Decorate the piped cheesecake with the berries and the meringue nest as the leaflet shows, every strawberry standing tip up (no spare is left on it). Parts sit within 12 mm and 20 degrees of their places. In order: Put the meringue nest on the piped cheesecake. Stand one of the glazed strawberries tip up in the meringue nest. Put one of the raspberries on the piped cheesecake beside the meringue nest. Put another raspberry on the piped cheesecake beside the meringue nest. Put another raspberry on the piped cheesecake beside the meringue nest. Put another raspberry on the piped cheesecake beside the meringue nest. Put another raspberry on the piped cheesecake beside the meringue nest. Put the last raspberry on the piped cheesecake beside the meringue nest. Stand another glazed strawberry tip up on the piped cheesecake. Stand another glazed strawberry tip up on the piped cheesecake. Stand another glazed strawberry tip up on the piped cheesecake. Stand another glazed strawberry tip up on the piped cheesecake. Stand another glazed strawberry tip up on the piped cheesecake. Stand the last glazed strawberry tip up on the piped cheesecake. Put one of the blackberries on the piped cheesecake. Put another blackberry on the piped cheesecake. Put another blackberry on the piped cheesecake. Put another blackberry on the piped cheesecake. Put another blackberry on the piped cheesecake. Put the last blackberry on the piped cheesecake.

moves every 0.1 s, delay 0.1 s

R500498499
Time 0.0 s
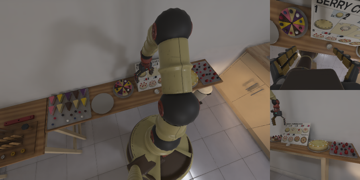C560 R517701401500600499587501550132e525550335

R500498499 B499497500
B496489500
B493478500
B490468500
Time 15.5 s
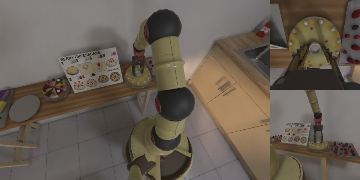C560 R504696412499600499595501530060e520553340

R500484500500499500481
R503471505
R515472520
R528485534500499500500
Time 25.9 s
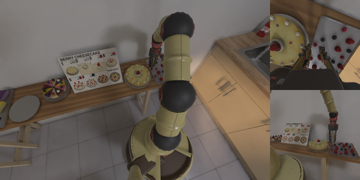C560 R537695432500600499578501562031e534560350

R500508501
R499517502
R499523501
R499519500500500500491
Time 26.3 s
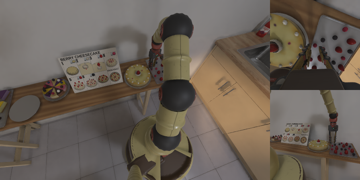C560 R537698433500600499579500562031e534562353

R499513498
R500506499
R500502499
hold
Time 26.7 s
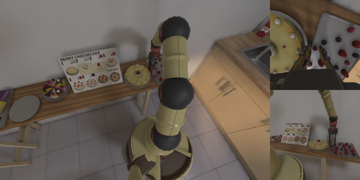C560 R536706433500600499579501562031e535566355

hold
R499498499500500500495
hold
R500498499
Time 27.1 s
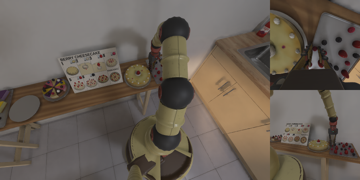C560 R536706433500600499579501562020e535566355

hold
R500496499501500500496
R499485498
R499472498
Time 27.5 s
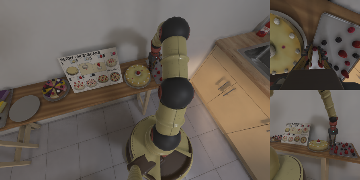C560 R536706433500600499579501562020e535566355

R499460499500503500500
R499456498499507500500
R500462499499509500500
R500473499499509500500
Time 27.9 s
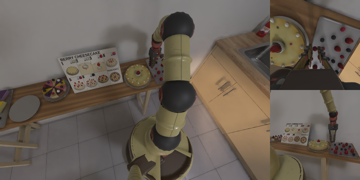C560 R536695433500600500580500560020e534558349

R500486500500506500500
hold
hold
R500499498500500500500
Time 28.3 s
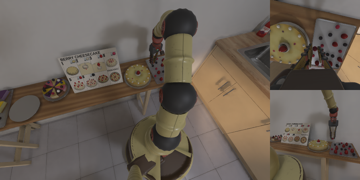C560 R536685433500600500586500551020e534556347

hold
R500498498
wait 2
R499498498
hold
R500498498
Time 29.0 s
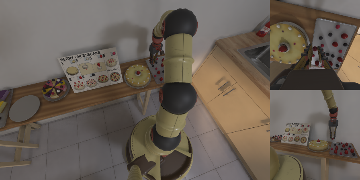C560 R536686433500600500586501551020e534556347

hold
R494494496
R483487492500501500500
R468482489500502500500
R455480487500503500500
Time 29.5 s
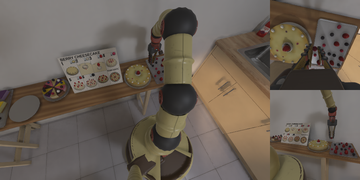C560 R532683431500600500587500550020e533554345

R447483486
R444488486500502500500
R444496485499502501500
R445504485499503501500
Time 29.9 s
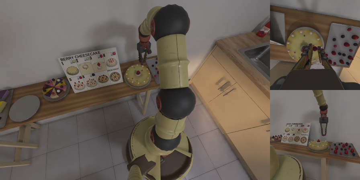C560 R510677426501600500588499547020e524550339

R454515488
R470527491500501501500
R486533494
R497531496
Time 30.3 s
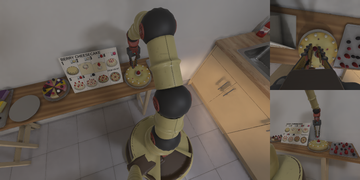C560 R494685422500600499589500545020e516552340

R502524497
R503516498
R502507500501500500515
R501502500500500500507
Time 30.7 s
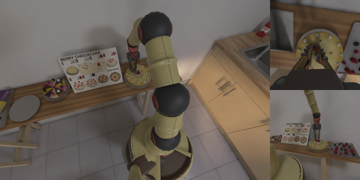C560 R494694421499600499589501545020e515556344

hold
hold
hold
hold
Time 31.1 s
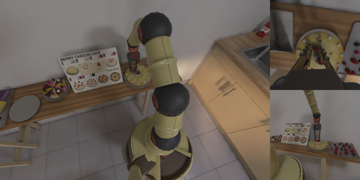C560 R494695421499600499589501545027e515557344

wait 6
R501486499
R502472499501500500504
R503458500501500500500
R507456499500499500500
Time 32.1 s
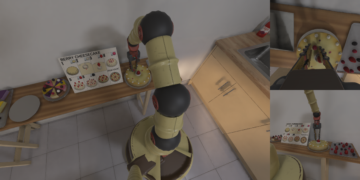C560 R495691421499600500589501545027e516554342

R523469505500498500500
R540486510499497500500
R549500513499497500500
R551507513500497500500
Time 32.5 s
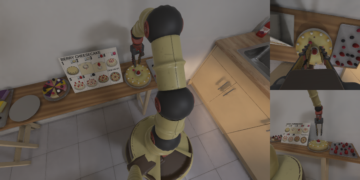C560 R503678424499600500588501547031e521549339

R551513510500496499500
R550515508500496499500
R548516509501496499500
R547516510501497499500
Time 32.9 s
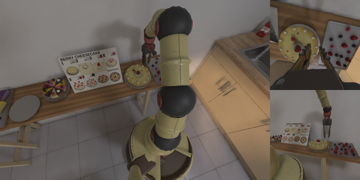C560 R524683429499600499586502552031e529553343

R545518510501497499500
R542520509500497499500
R532518507500497499500
R520513505501497499500
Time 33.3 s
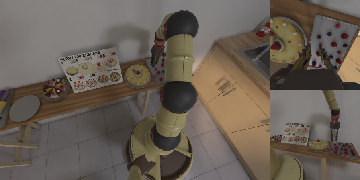C560 R543691433499600499583501556031e537559350

R508506502
R502500499
hold
hold
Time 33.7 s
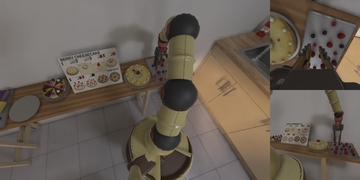C560 R548696435499600499582501558031e540562351

R500508498
R500517498
R499522498
R498519500500500500491
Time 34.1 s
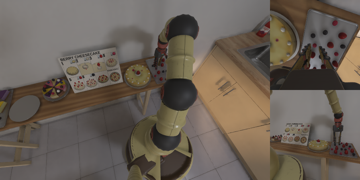C560 R548698435500600499582500558031e540563353

R498514499
R498508499
R499502499
hold
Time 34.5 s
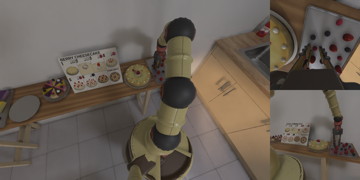C560 R548706435500600499582501558029e540567356

R500498498500500500494
hold
hold
R500498499
